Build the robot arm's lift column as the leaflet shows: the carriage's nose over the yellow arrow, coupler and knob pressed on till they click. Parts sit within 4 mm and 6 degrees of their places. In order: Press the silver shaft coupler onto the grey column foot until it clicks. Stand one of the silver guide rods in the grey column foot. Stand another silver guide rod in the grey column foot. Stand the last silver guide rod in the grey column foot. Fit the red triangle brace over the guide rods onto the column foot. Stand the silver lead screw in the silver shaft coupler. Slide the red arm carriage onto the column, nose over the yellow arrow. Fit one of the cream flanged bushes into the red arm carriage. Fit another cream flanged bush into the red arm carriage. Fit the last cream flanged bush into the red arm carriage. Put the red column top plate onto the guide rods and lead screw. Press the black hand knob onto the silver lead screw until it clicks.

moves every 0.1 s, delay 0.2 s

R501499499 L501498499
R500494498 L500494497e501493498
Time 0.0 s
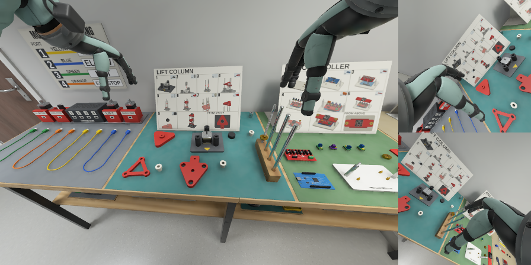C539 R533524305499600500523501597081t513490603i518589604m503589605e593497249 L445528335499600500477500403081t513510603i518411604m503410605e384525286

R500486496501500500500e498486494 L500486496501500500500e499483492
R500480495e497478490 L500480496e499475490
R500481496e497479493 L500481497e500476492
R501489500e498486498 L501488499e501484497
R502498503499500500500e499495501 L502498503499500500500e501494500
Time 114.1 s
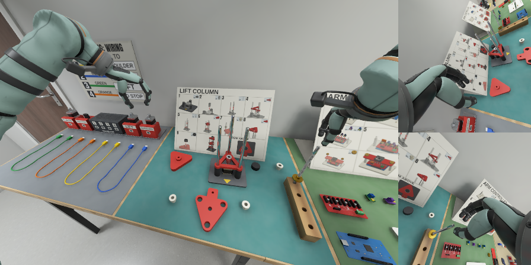C536 R573557318499600500559501581024t513521604i520557605m506557605e611514244 L446543353500600501413500451032t513483605i520438605m505438605e385537294

R501512498
R501518498
R501522498
R500521499
R501517499501501500500
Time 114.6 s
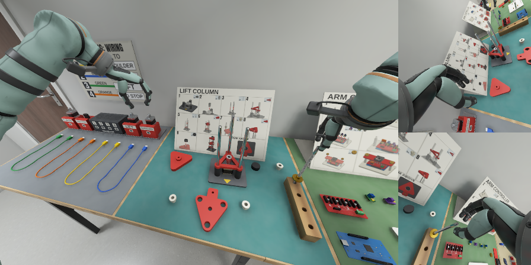C536 R573564318499600500559501581024t513521604i520557605m506557605e612517246 L446543353500600501413500451032t513483605i520438605m505438605e385537294

R500512498
R500507499
R500503499
hold
hold
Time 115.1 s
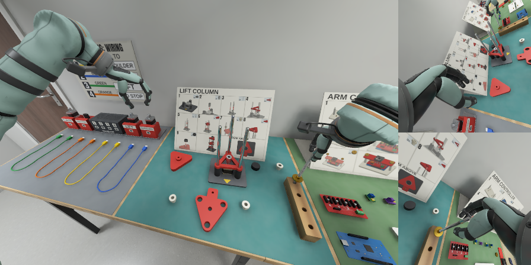C536 R573572318499600501559500580024t513521604i520557605m506557605e613520247 L446543353500600501413500451032t513483605i520438605m505438605e385537294

Rt500501500i500499500m500498500
Rt500504500i500496500m500496500
Rm500496500
Ri500496500m500496500
Rt500503500i500496500m500496500
Ri500496500m500496500
Rt500503500i500496500m500495500
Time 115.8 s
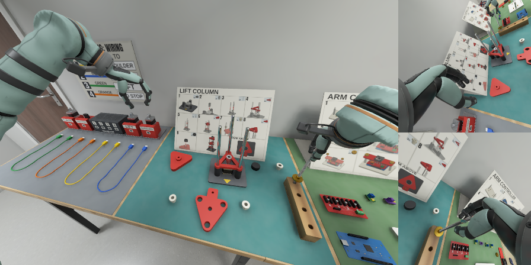C536 R573572318499600501559500580015t513525604i520553605m506553605e613520247 L446543353500600501413500451032t513483605i520438605m505438605e385537294

Rt500503500i500496500m500495500
Rt500503500i500496500m500495500
Rt500503500i500495500m500495500
Rt500503500i500495500m500496500
Rt500503500i500495500
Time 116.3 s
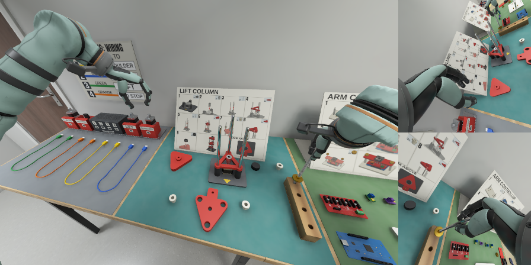C536 R573572318499600501559500580004t513529604i520547605m506545605e613520247 L446543353500600501413500451032t513483605i520438605m505438605e385537294

Ri499499499
Rt500506498i499498498m499498498
hold
Rt501508498i499496499m500496499
Ri499495499
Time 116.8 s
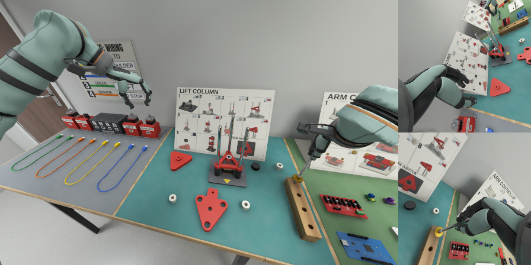C536 R573572318499600501559500580000t513531604i520545605m505543605e613520247 L446543353500600501413500451032t513483605i520438605m505438605e385537294

Rt501505499
Ri498494498
Rt501506498
Rt500506498i499496499
Rm500499500
hold
Rm499499499
hold
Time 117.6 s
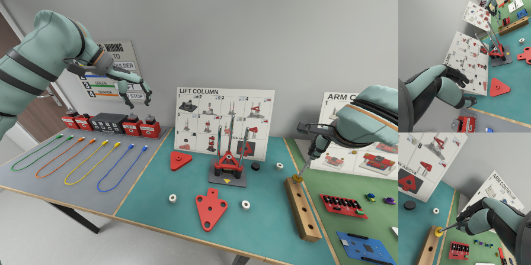C536 R573572318499600501559500580000t513532604i521545606m506541605e613520247 L446543353500600501413500451032t513483605i520438605m505438605e385537294

hold
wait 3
R500488499
R500476499
R500468499
R499466499
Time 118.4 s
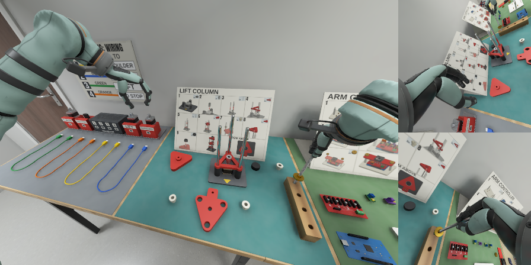C536 R573567318499600501559500580000t513533604i521544606m505541605e612518246 L446543353500600501413500451032t513483605i520438605m505438605e385537294

R495474502500501500500
R490485505
R486493509500502500500
R482496513500503500500
R475493517500504500500
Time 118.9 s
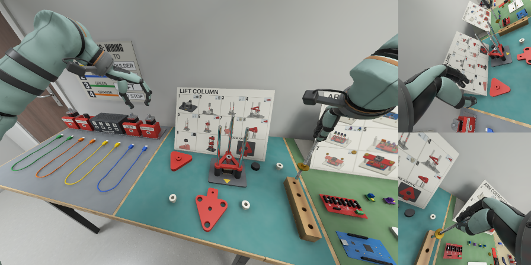C536 R569556321499600500561501579000t513533604i521544606m505541605e608513249 L446543353500600501413500451032t513483605i520438605m505438605e385537294

R468487520501505500500
R463483521501505500500
R459483521501506500500
R456486519501506500500
R455489517500506500500
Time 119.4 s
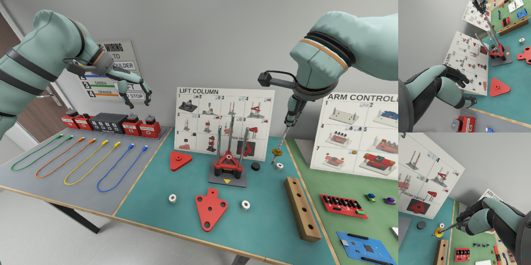C536 R550550333499600500569501573000t513533604i521544606m505541605e590507264 L446543353500600501413500451032t513483605i520438605m505438605e385537294

R458492513501506500500
R462494508501505500500
R468496502501504500500
R473497498501504500500
R480499497
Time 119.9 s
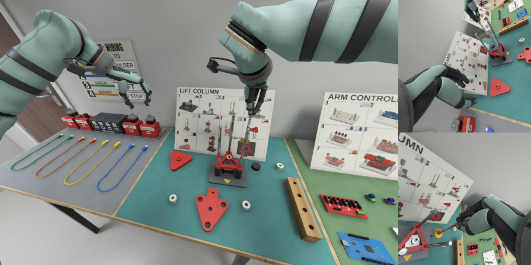C536 R528547339499600500576500565000t513533604i521544606m505541605e567504273 L446544353500600501413500451032t513483605i520438605m505438605e386537294

R487501498501501501500
R493502498501501501500
R496501497
R499500497
R500499498500500500500
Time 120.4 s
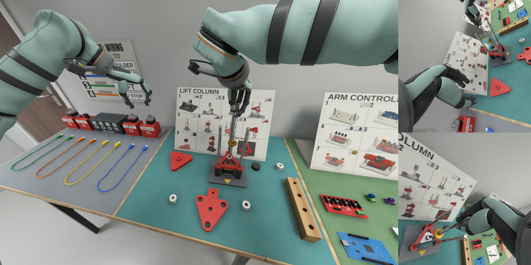C536 R520548339499600501578500563000t513533604i521544606m505541605e560504275 L446543353500600501413500451032t513483605i520438605m505438605e385537294

hold
hold
hold
hold
hold
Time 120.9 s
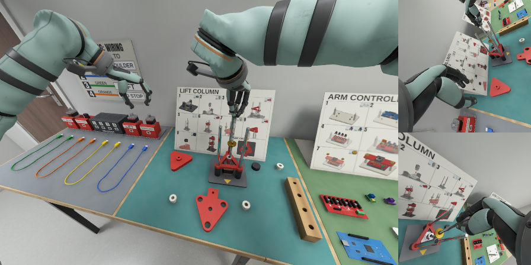C536 R520548339499600501578500563000t513533604i521544606m505541605e560504275 L446543353500600501413500451032t513483605i520438605m505438605e385537294

hold
hold
hold
hold
R502498498
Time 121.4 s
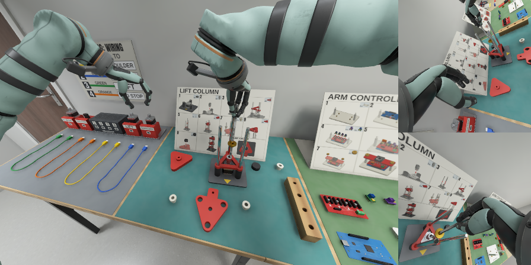C536 R520548339499600501578500563000t513533604i521544606m505541605e560504275 L446543353500600501413500451032t513483605i520438605m505438605e385537294

hold
R502498498
hold
hold
hold
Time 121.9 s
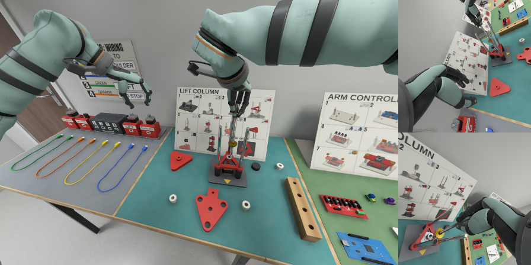C536 R521548339499600501578500563000t513533604i521544606m505541605e560504275 L446543353500600501413500451032t513483605i520438605m505438605e385537294

hold
hold
R500498499
R499499500
R499500500
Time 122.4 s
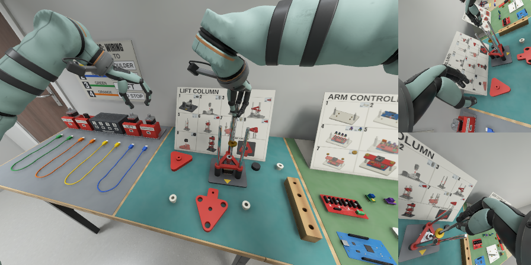C536 R520548339499600501578500563000t513533604i521544606m505541605e560504275 L446543353500600501413500451032t513483605i520438605m505438605e385537294

R499499500
R499499500
hold
R500501499
R500503499
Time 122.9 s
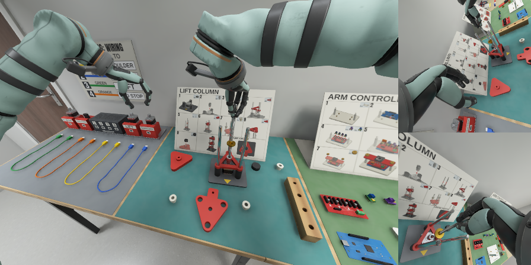C536 R519549339499600501578500563000t513533604i521544606m505541605e559505276 L446543353500600501413500451032t513483605i520438605m505438605e385537294

R500504498
R501503497
R501502496
R500502495
R500502495
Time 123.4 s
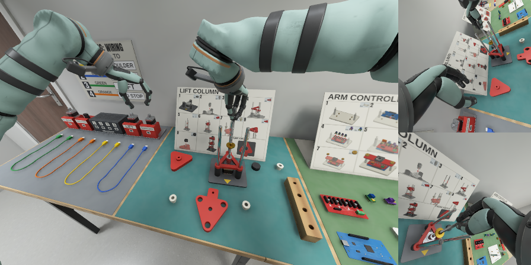C536 R519551339499600501578500563000t513533604i521544606m505541605e559506276 L446543353500600501413500451032t513483605i520438605m505438605e385537294

R501502495
R501503496
R501503497
R501503498
R501502499
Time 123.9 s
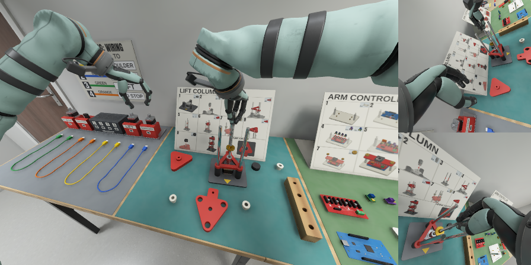C536 R519554338499600501578500563000t513533604i521544606m505541605e560506277 L446543353500600501413500451032t513483605i520438605m505438605e385537294

hold
hold
Rt501504499i499497499
Rt500502500i500499500
Rt500499500i500501500m500501500
Rt500499500
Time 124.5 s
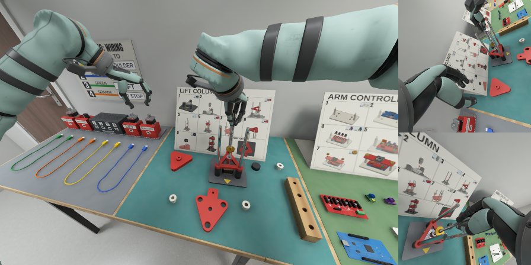C536 R519555338499600501578500563000t513533604i521544606m505541605e560507277 L446543353500600501413500451032t513483605i520438605m505438605e385537294

Rt500498500i500502500m500502500
Rt500497500i500502500m500503500
Rt500495500i499505499m500506500
Rt500489500i499512499m500514500
Rt500486500i499517498m500519499
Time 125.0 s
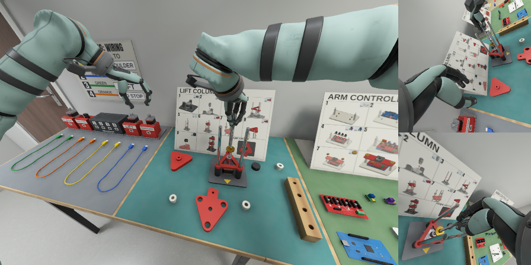C536 R519555338499600501578500563003t513530604i521548606m505544605e560507277 L446543353500600501413500451032t513483605i520438605m505438605e385537294

Rt500490500i498515498m500520499
Rt500495500i499506499m501508500
Ri500499501m501500501
hold
hold
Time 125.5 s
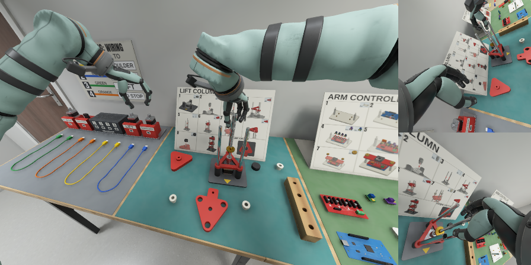C536 R519555338499600501578500563035t513517604i519565604m505565604e560507277 L446543353500600501413500451032t513483605i520438605m505438605e385537294

hold
R500490498
R500479498
R499467497500501500500
R496460493500504500500
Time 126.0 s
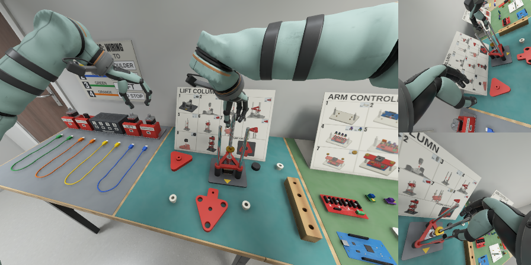C536 R519552338499600501578501563032t512517604i520562605m506562605e559505276 L446543353500600501413500451032t513483605i520438605m505438605e385537294

R489465483499509499500
R482477474498513499500
R483498476498516499500e476498498
R487518481498517499500
R491532486498517499500
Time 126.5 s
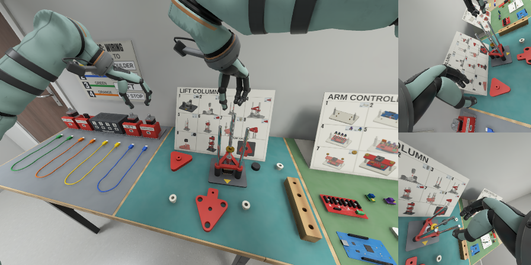C536 R513537330500600499587501549032t512517604i520562605m506562605e548497270 L446543353500600501413500451032t513483605i520438605m505438605e386537294

R494540488497517500500
R494543489497517500500
R494545489498517500500
R495547489498516500500
R496547490497516500500e495535520
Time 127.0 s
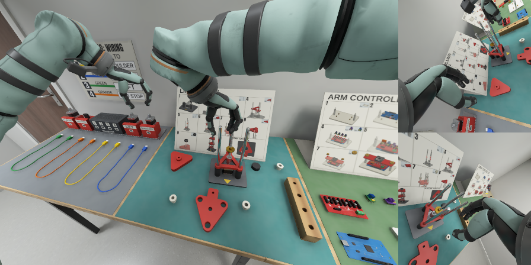C536 R507558323500600495598501518032t513517604i520562605m506562605e543507277 L446544353500600501413500451032t513483605i520438605m505438605e386537294

R496547491497517500500e494538519
R495547491498517500500e494539517
R495544491498515500500e495537513
R496539492498513500500e497535510
R497532493499509500500
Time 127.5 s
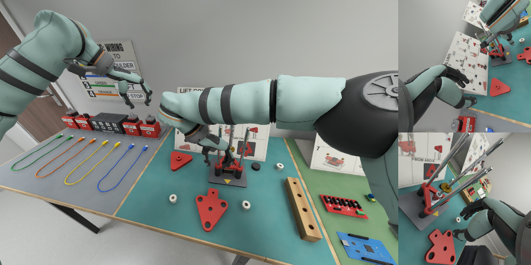C536 R504585318498600490599501486032t513517604i520562605m506562605e540527286 L446544353500600501413500451032t513483605i520438605m505438605e386536294

R498525494500504500500 L501498498
R500516496
R501509497
R501503498500501500500
R501500498
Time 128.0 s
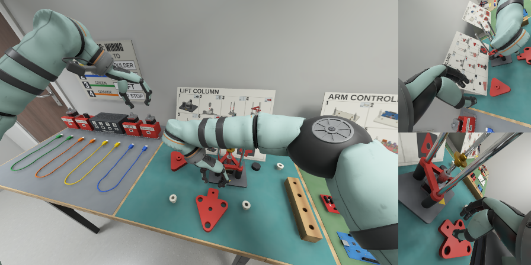C536 R503600316497599489597500475032t512517604i520562605m506562605e540537289 L446543353500600501413500451032t513483605i520438605m505438605e386537294

hold
hold
R501507498t500497500i500503500m500503500
R501517497t500493500i500507500m500507500
R501522497i500506500
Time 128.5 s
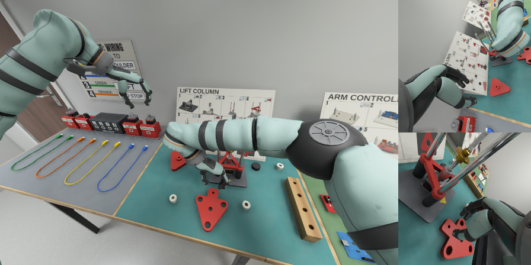C536 R503601316497599489597500474033t512517604i520562605m506562605e540539289 L446543353500600501413500451032t513483605i520438605m505438605e386537294

R501522497501500501500
R501517497
R501510497
hold
hold
